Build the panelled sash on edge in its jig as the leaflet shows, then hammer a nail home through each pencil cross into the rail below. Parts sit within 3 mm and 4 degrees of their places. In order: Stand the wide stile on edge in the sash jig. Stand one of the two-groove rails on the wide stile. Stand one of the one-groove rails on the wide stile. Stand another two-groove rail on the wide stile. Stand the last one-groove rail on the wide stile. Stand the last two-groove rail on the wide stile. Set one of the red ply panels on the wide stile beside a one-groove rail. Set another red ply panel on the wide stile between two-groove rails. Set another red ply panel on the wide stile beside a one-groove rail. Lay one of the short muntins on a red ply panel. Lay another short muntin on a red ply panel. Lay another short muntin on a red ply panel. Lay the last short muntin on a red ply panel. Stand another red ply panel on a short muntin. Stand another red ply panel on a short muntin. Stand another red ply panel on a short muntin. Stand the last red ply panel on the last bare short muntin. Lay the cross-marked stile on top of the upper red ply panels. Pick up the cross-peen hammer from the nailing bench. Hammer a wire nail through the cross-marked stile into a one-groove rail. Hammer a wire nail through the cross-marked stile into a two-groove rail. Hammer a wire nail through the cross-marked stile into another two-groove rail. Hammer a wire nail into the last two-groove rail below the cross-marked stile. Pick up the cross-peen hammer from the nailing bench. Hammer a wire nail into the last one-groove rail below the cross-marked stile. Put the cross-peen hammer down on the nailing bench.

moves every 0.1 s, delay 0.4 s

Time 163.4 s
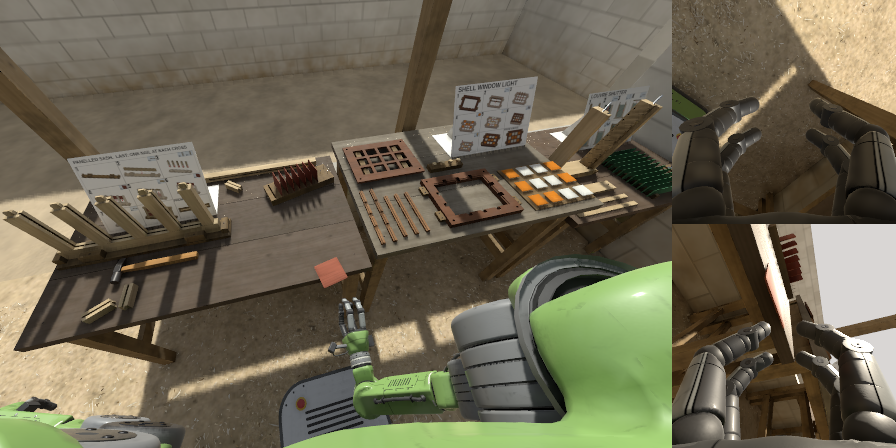C552 R510698319475501597518402506025t519479647i518520647m482520647r482479646e570634254 L321696241485599501415487550050t518533647i518467646m482467646r482533647e407634235 E486553

R499503508502493494500
R500501503
hold
hold
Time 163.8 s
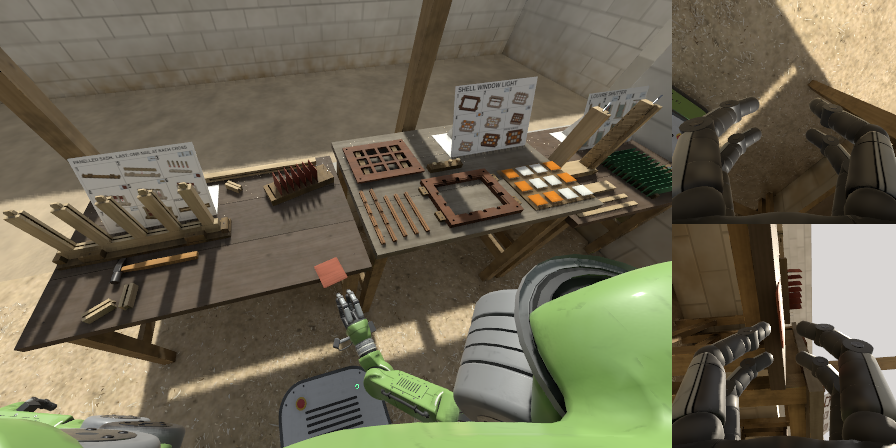C552 R508699324458500591502400500025t519479647i518520647m482520647r482479646e566635240 L321696241485599501415487550050t518533647i518467646m482467646r482533647e407634235 E486553

hold
hold
hold
R501499501
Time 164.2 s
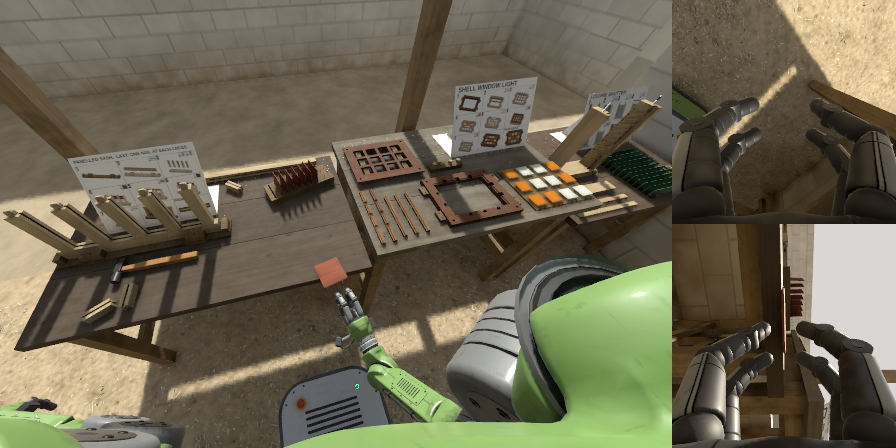C552 R507700325456500590500400500025t519479647i518520647m482520647r482479646e564635238 L321696241485599501415487550050t518533647i518467646m482467646r482533647e407634235 E486553

hold
hold
hold
R497500509
R493500517
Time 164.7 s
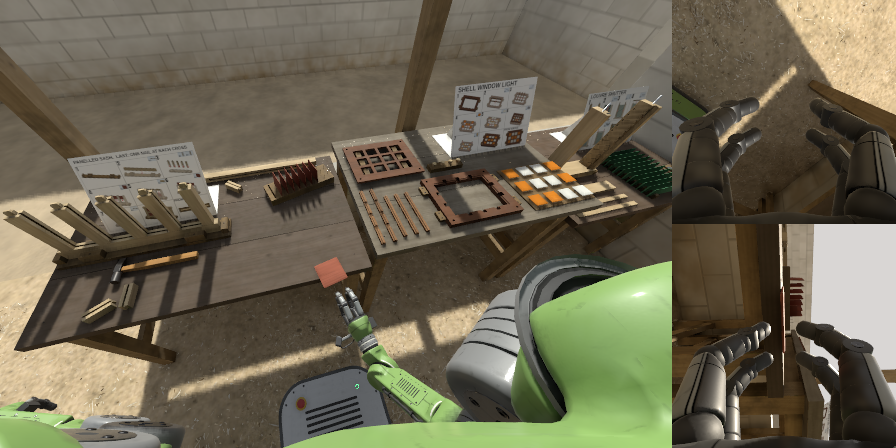C552 R507699325456500590500400500025t519479647i518520647m482520647r482479646e564635238 L321696241485599501415487550050t518533647i518467646m482467646r482533647e407634235 E486553

R491500522
R491501520
R493501517
R495500513
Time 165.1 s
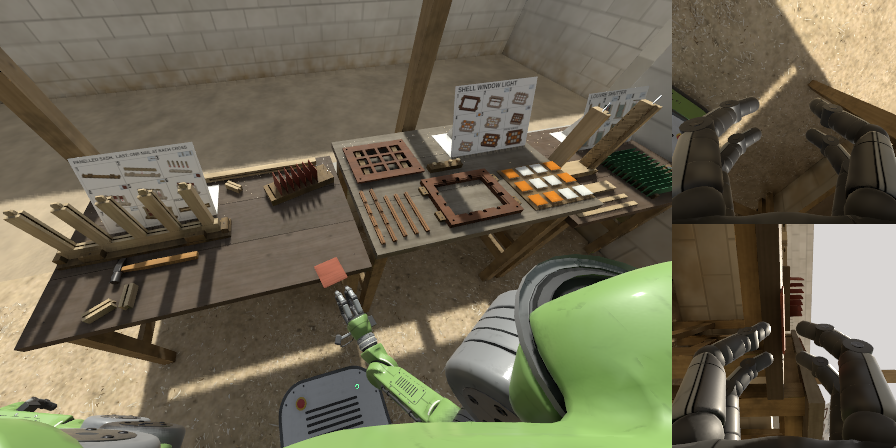C552 R506699329456500590500400500025t519479647i518520647m482520647r482479646e561636239 L321696241485599501415487550050t518533647i518467646m482467646r482533647e407634235 E486553

R496500511
R495500511
R497500507
hold
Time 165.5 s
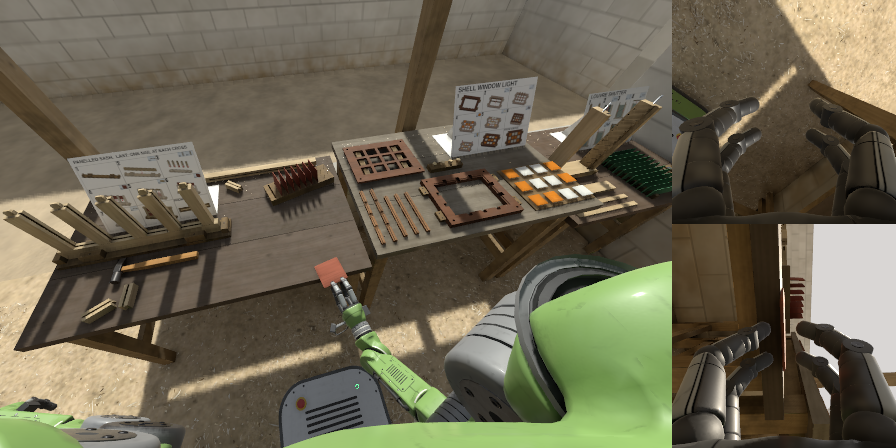C552 R503700335456500590500400500025t519479647i518520647m482520647r482479646e557638241 L321696241485599501415487550050t518533647i518467646m482467646r482533647e407634235 E486553

hold
hold
hold
R501500499
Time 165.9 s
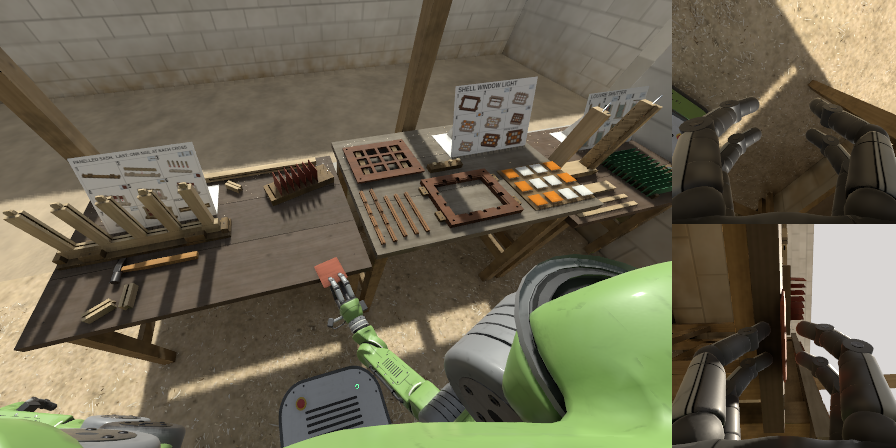C552 R501700338456500590500400500025t519479647i518520647m482520647r482479646e555638244 L321696241485599501415487550050t518533647i518467646m482467646r482533647e407634235 E486553

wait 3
Rt500506500i500495500m500495500r500504500
hold
Rt500506500i500495500m500495500r500504500
Rt500506500i500495500m500495500r500504500
Rt500505500i500495500m500495500r500504500
Rt500506500i500495500m500495500r500504500
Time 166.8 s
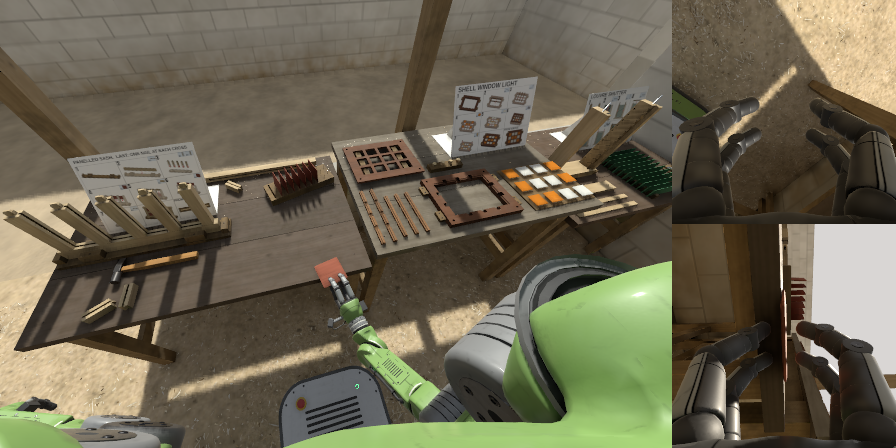C552 R501700338456500590500400500020t519482647i518518647m482518647r482481646e555638244 L321696241485599501415487550050t518533647i518467646m482467646r482533647e407634235 E486553

Rt500505500i500494500m500495500r500505500
Rt500506500i500494500m500495500r500505500
Rt500501500i500499500m500494500r500505500
Rt500500499i500500499m500500499r500505500
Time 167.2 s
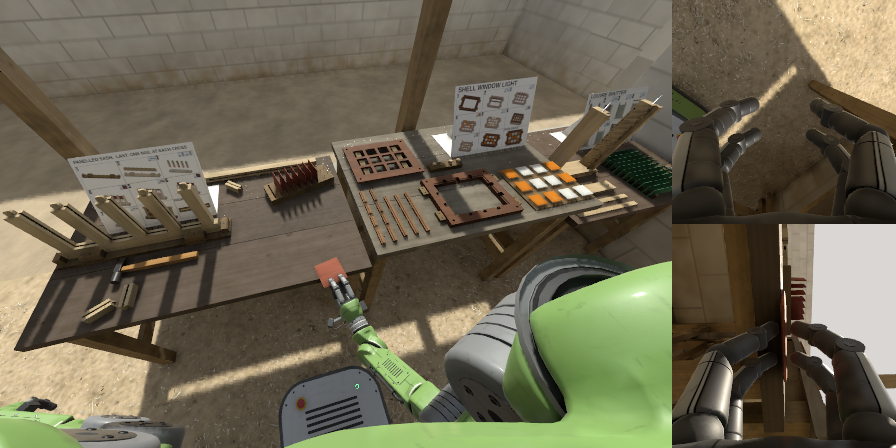C552 R501700338456500590500400500007t519490647i518513647m482513647r482486646e555638244 L321696241485599501415487550050t518533647i518467646m482467646r482533647e407634235 E486553

Rm500500499r500505500
Rt500510496i500487495m500488495r500509496
Rt500522489i500470484m500469483r500525485
Rt500531480i500458470m500457469r500537471
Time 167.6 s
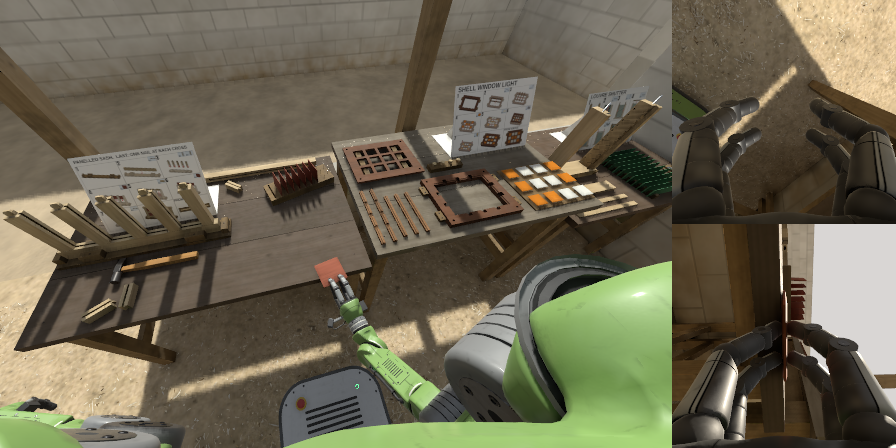C552 R501700338456500590500400500003t519492648i518510648m482509648r482491647e555638244 L321696241485599501415487550050t518533647i518467646m482467646r482533647e407634235 E486553

Rt500533478i500456466m500456466r500540468
R502496499t500532478
R502489497
R502484496
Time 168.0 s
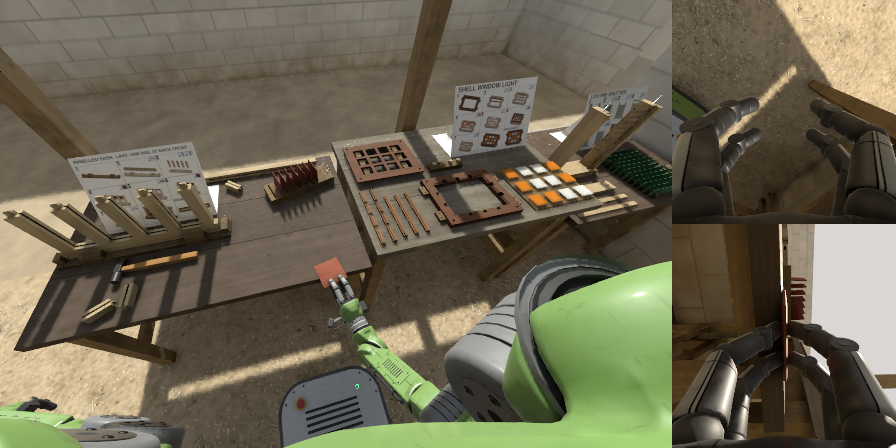C552 R501700338456500590500400500000t519494647i518509647m482508647r482493646e555638244 L321696241485599501415487550050t518533647i518467646m482467646r482533647e407634235 E486553

R502483496
R503487498
R502493499
hold
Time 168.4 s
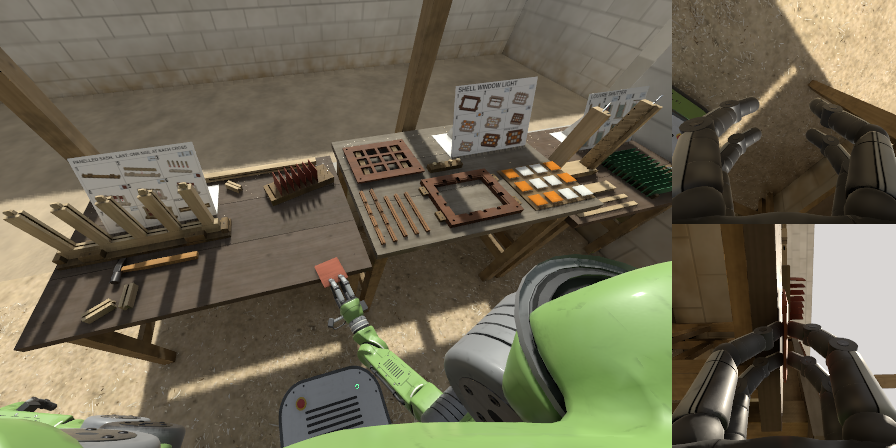C552 R501698338456500590500400500000t519495646i518508646m482507646r482493646e556637242 L321696241485599501415487550050t518533647i518467646m482467646r482533647e407634235 E486553

hold
hold
R501490510502503505500
R501478522504507511500
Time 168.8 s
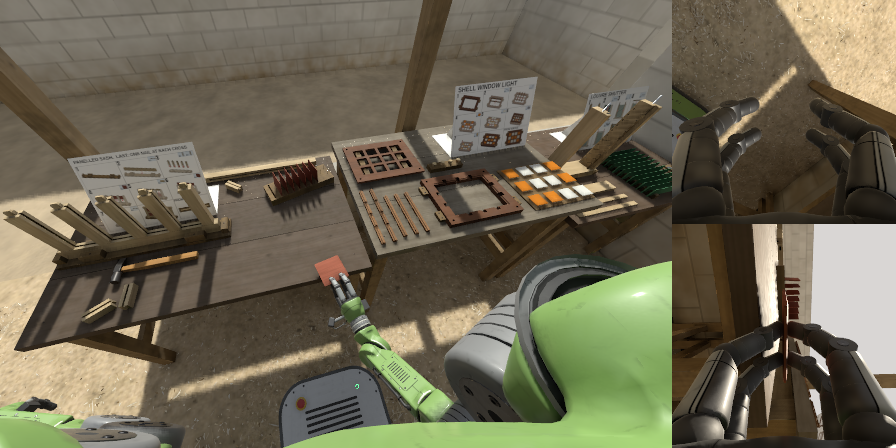C552 R502693337456500590500400500000t519495646i518508646m482507646r482493646e558635239 L321696241485599501415487550050t518533647i518467646m482467646r482533647e407634235 E486553

R501466534505510517500
R503461539506511520500
R504456543507513523500
R506455543507515524500
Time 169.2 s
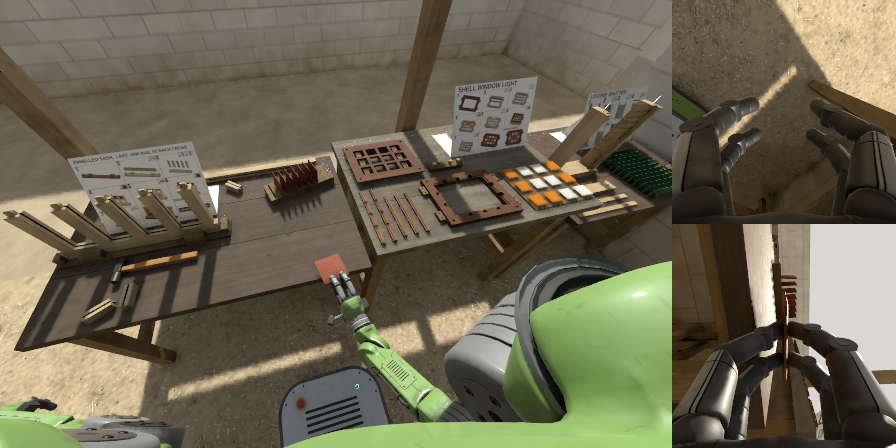C552 R502688341460495591507400497000t519495646i518508646m482507646r482493646e557635241 L321696241485599501415487550050t518533647i518467646m482467646r482533647e407634235 E486553

R507455542507516526500
R509457540506516526500
R510458538506516527500
R510461536505516527500
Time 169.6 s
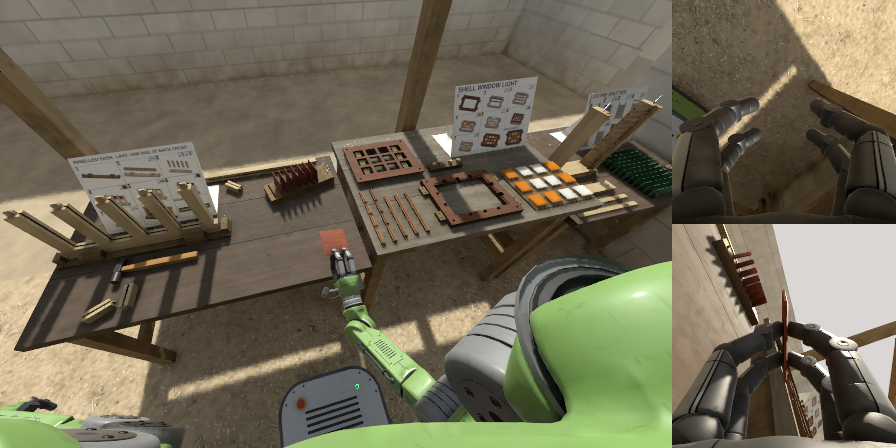C552 R504671358481477595536408485000t519495646i518508646m482507646r482493646e551637250 L321696241485599501415487550050t518533647i518467646m482467646r482533647e407634235 E486553

R509464533505516527500
R508467530504516527500
R507471526503516528500e471486534
R505475523501516528500e470482533
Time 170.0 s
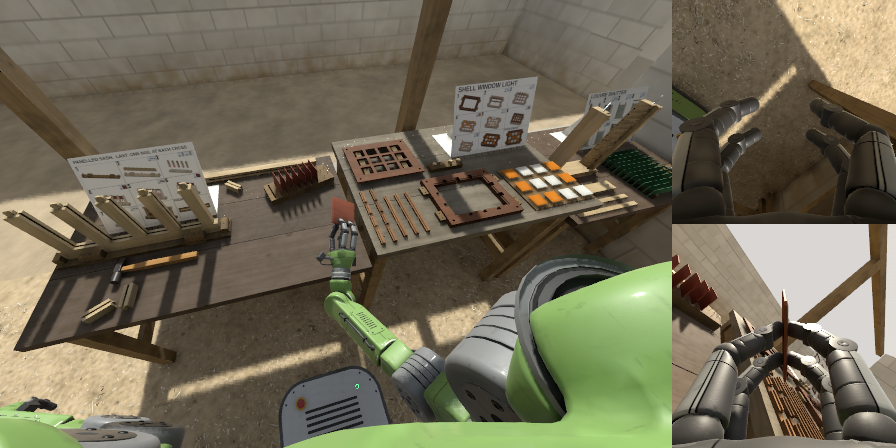C552 R508654374513468594561428467000t519495646i518508646m482507646r482493646e542637262 L321696241485599501415487550050t518533647i518467646m482467646r482533647e407634235 E486553

R503479520500515527500
R501481518500515527500
R498483515499515528500t500531480r500540468
R493484512498515529500
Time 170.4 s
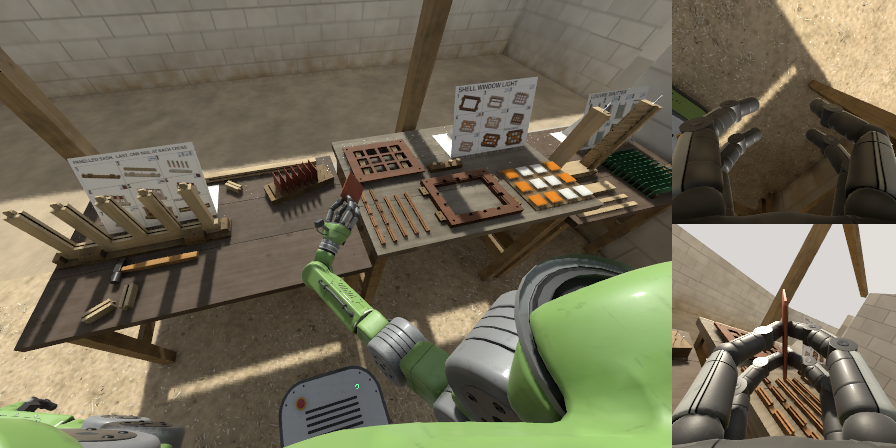C552 R512643385545475586574457449000t519495646i518508646m482507646r482493646e530632276 L321697241485599501415487551050t518533647i518467646m482467646r482533647e408634235 E486553

R488487508497514528500
R484488506496514528500
R479489503494513528500
R475489500493512529500
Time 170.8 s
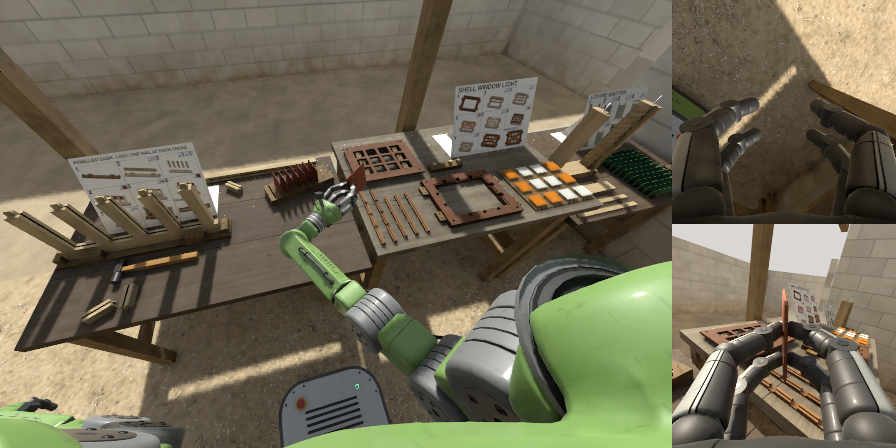C552 R511637392568498574573486433000t519495646i518509646m482507646r482494646e519624288 L321697241485599501415487550050t518533647i518467646m482467646r482533647e408634234 E486553

R471489497492512529500
R467487494491511529500
R462485490490510528500
R458482487489509528500
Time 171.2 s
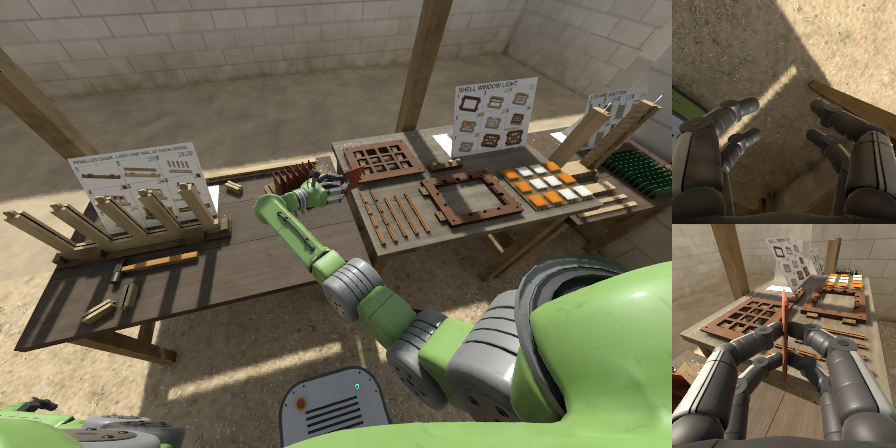C552 R504634393575526561562505422000t519495646i518509646m482507646r482494646e511614296 L321697240485599501415487550050t518533647i518467646m482467646r482533647e408634234 E486553

R453478483488508528500
R451476480488507528500
R451473477487505527500
R452470476487504526500
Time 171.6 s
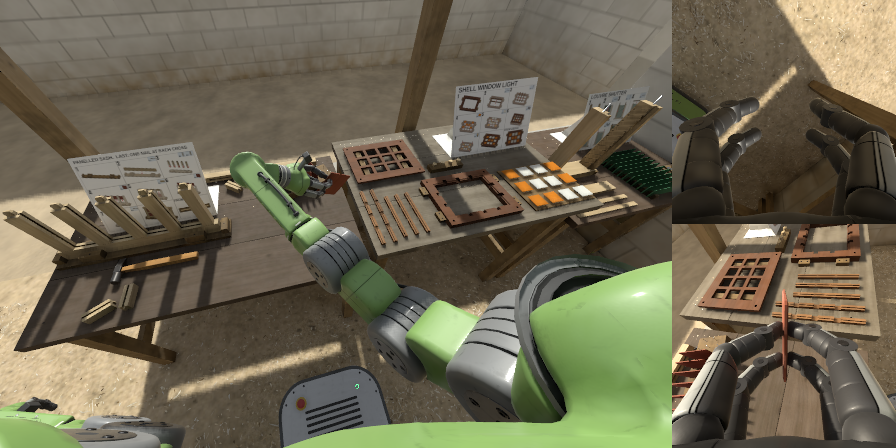C552 R486629389563566542542516411000t519495646i518509646m482507646r482494646e500595306 L321697240485599501415487550050t518533647i518467646m482467646r482533647e408634234 E486553

R455468474487503524500
R458466473487502522500
R462465472488501519500
R466466473489501517500
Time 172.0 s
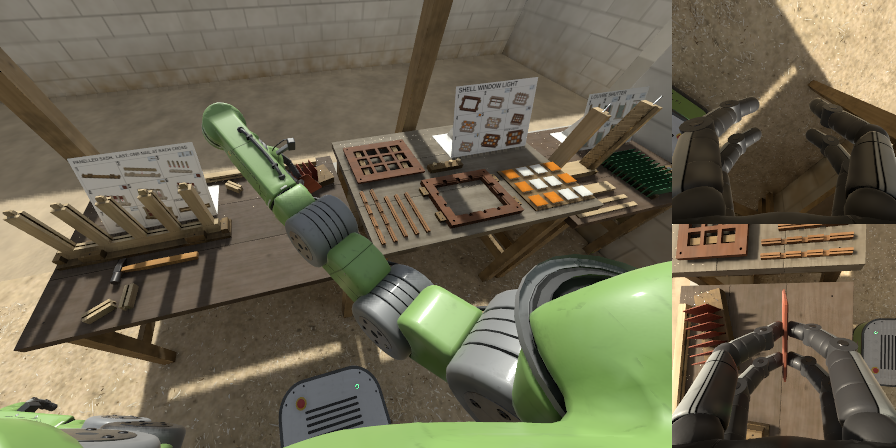C552 R465619379536590523529513405000t519495646i518509646m482507646r482494646e495579310 L321697240485599501415487550050t518533647i518467646m482467646r482533647e408634234 E486553

R473472478491500514500
R482481484493500511500
R492490491496500506500
R499496497
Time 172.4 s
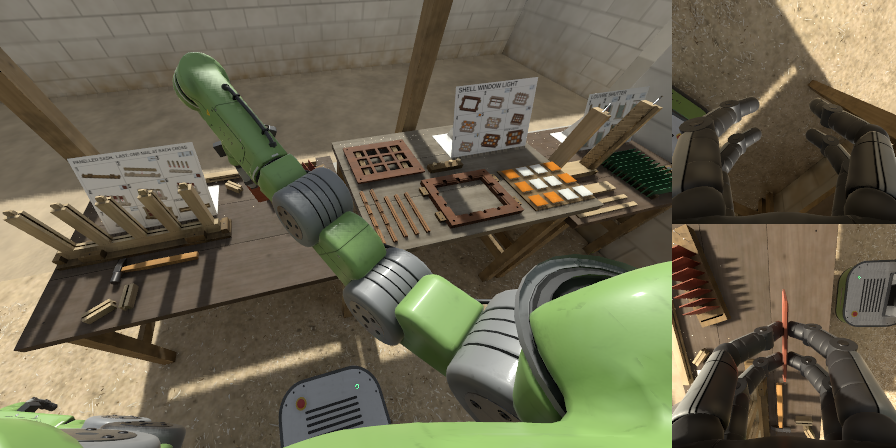C552 R447605368510599507525504403000t519495646i518509646m482507646r482494646e493567311 L321697240485599501415487550050t518533647i518467646m482467646r482533647e408634234 E486553

hold
R502500499
hold
hold
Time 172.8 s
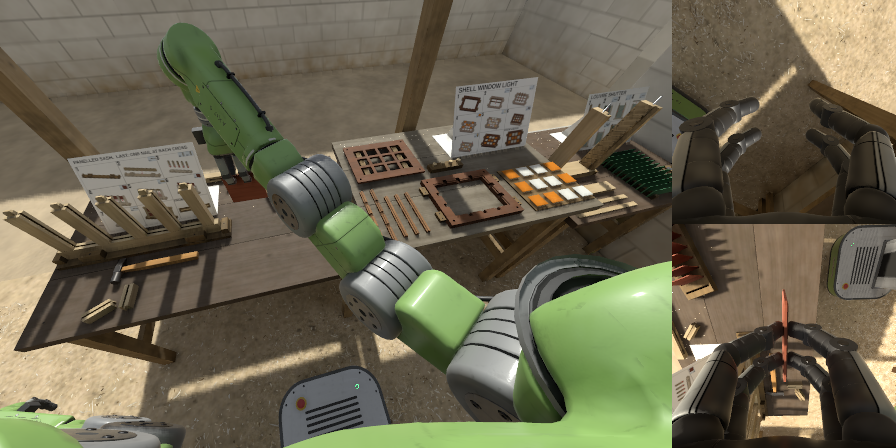C552 R441600364501600500525500403000t519495646i518509646m482507646r482494646e492564312 L321697240485599501415487550050t518533647i518467646m482467646r482533647e408634234 E486553

hold
R503500498t499530480r500540467
hold
hold
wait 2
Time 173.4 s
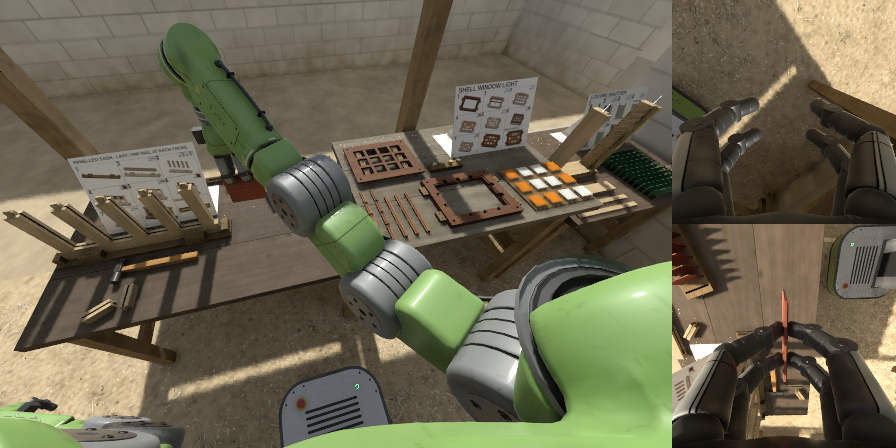C552 R441600364501600500524500403000t519495646i518509646m482507646r482494645e492564312 L321697240485599501415487550050t518533647i518467646m482467646r482533647e408634234 E486553

B503504500
B507512500
B513521500
B518530499
B523538499
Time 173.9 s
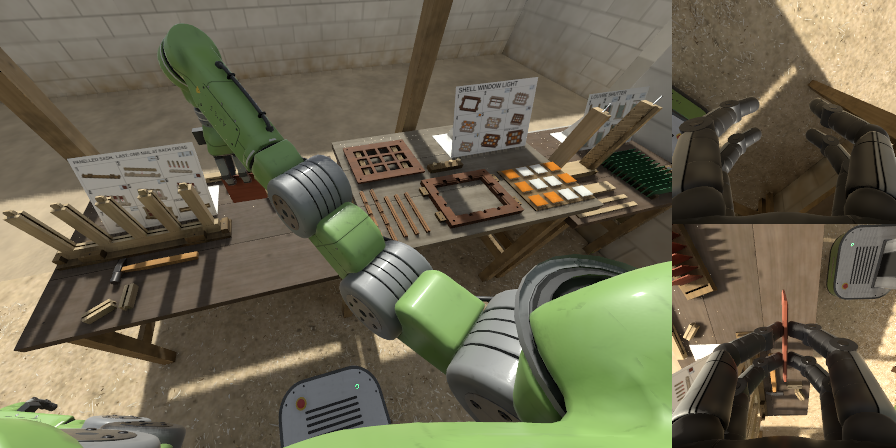C552 R441600364501600500524500403000t518495646i518509646m482508646r482494645e492564312 L321696240485599501415487550050t518533647i518467646m482467646r482533647e408634235 E486553

B527545499
B530550500
B532554500
B534556499
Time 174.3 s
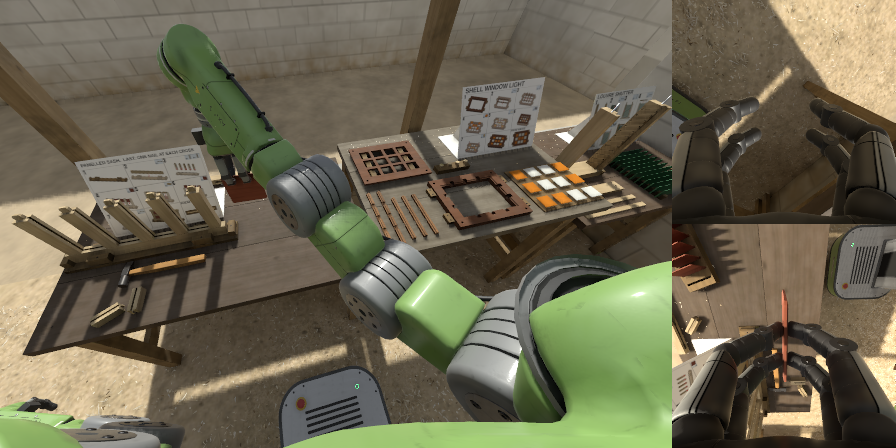C552 R440600364500600500525500403000t518495646i518509646m482508646r482494645e493564312 L320696241485599501415486550050t518533647i518467646m482467646r482533647e408634234 E486553

B535557499
B534557499
B532554499
R503498498 B531551499
